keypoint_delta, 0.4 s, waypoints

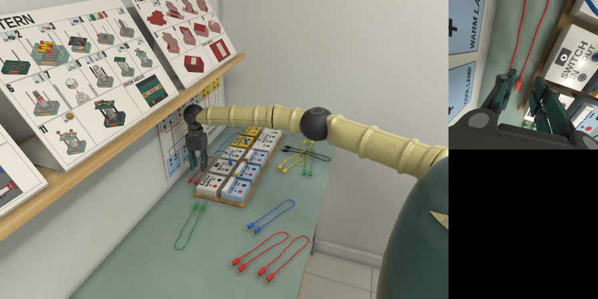R -154 752 1161, -1 100 -6, 94 -1 -34, 35. Base. Camera 1647, -3 51 86, 100 6 0

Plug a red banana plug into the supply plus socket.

R499530505494499489493500486 B500500500
